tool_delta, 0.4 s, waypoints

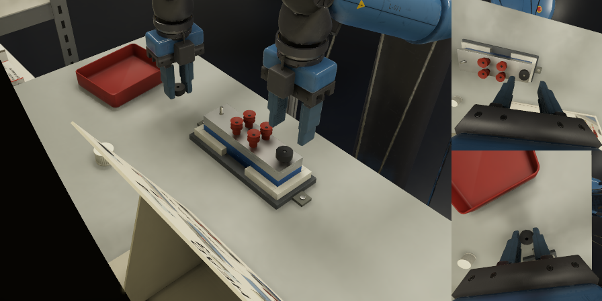R -88 559 800, 0 100 0, 84 0 54, 27. L 104 477 586, 0 100 0, 67 -1 -74, 48. Base. Camera 608, 1 67 74, 100 -1 0

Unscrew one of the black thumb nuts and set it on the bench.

R500500518500500504490 L499491519501500499497 B500500500
